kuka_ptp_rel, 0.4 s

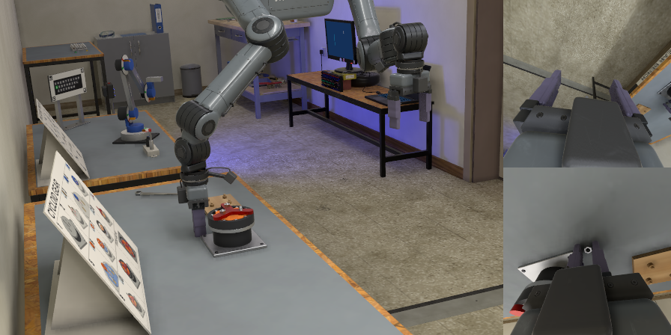R joints 62 2 119 73 56 -19 -53, 339 -526 863, 0 0 -100, -92 40 0, 21. L joints 30 -12 -28 76 15 -108 16, 539 -4 1080, 0 0 -100, 0 -100 0, 94. Torso joints 634. Base. Camera 1768 -1245 1488, -82 50 -28, 54 84 -7

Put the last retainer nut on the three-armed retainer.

R: PTP_REL {A1 -0.04, A2 -0.03, A3 -0.01, A4 0.07, A5 -0.01, A6 -0.05, A7 -0.03}
R: GRIP(0.2)
